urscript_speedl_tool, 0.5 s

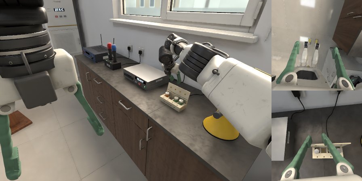R 266 421 839, 43 81 40, 68 0 -73, 38. L -134 214 167, 0 100 0, 80 0 60, 124. Camera 566, 0 51 86, 100 0 0

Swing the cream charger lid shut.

speedl(in_tool([-0.091, -0.006, -0.010, -0.01, -0.01, 0.00]), a=5) # right
rq_move(177) # right
speedl(in_tool([0.000, 0.000, 0.000, 0.00, 0.00, 0.00]), a=5) # left
rq_move(0) # left
